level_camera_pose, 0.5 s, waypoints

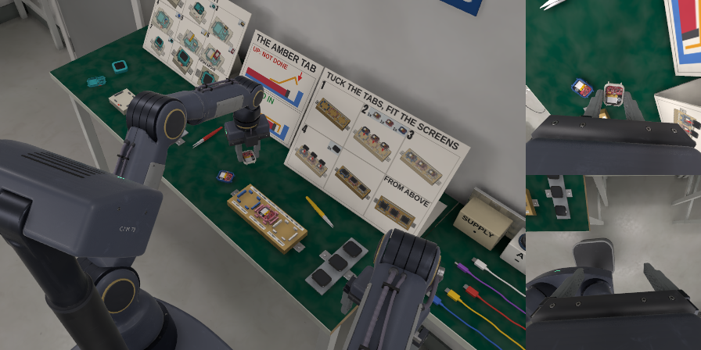R 192 801 341, 0 100 0, 75 0 -66, 110. L -38 1022 937, 0 100 0, 95 0 31, 37. Camera 1085, 0 76 65, 100 0 0
R548700335500600500575500434110 L491755484500600500595500531037

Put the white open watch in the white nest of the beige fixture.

L499754465500600500581500442031
